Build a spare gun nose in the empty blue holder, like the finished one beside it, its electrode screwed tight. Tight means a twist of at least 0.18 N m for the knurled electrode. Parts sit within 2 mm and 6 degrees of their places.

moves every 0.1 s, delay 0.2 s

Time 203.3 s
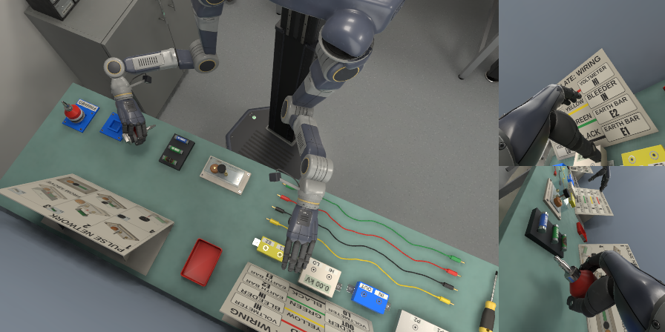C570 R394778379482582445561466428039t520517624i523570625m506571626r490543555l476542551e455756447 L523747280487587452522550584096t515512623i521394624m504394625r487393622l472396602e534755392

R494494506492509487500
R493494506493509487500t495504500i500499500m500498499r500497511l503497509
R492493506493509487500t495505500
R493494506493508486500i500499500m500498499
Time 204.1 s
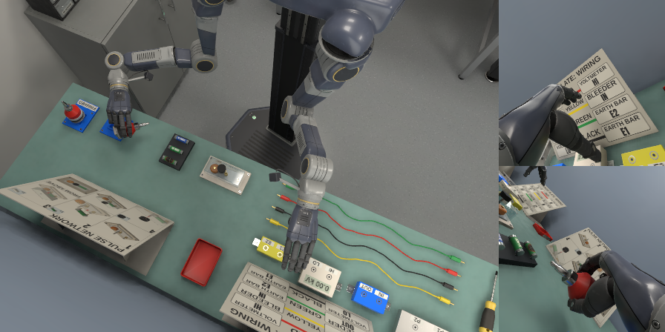C570 R387773383498572431519432429039t518516624i524569626m506571626r490540564l479539558e455756447 L523747280487587452522550584096t515512623i521394624m504394625r487393622l472396602e534755392

R491496506495508485500r500500497l501501498
R491496507495507485500m500486496l501501498
R492497507495507485500t498514497i500499500m500493498r500500497l500501498
R492500506496507484500t498489503i501510502m500508503r500500505l500500504
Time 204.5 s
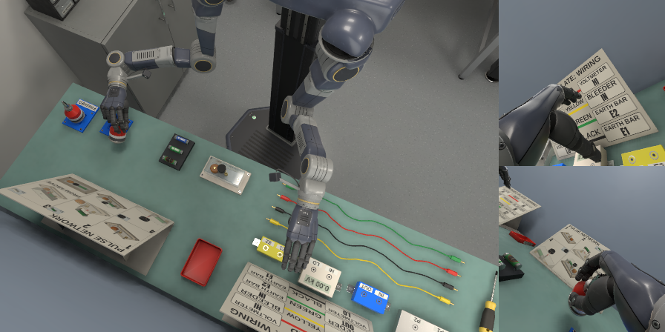C570 R383772386506566425495425434010t517535621i523559623m506561622r490540561l479540555e454756447 L523747280487587452522550584096t515512623i521394624m504394625r487393622l472396602e534755392

R492501506496506483500r500500505
R491500506496506483500
R492500506497506484500i500502501r500500502l500500502
R492500506498505484500
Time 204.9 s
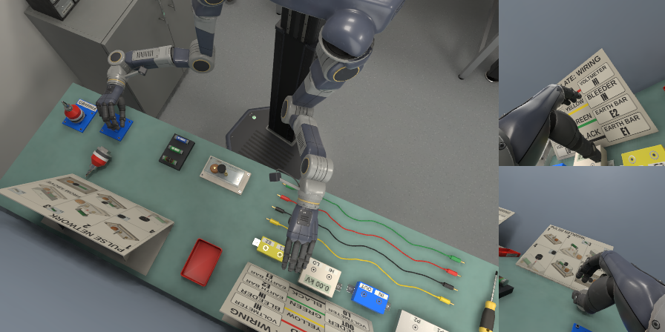C570 R379772388514558420469425441027t515526624i524569625m506568625r490540565l479539559e453756447 L523747280487587452522550584096t515512623i521394624m504394625r487393622l472396602e534755392

R492500506498505483500
R492501506498505483500
R493501506498505483500
R493501505498504483500
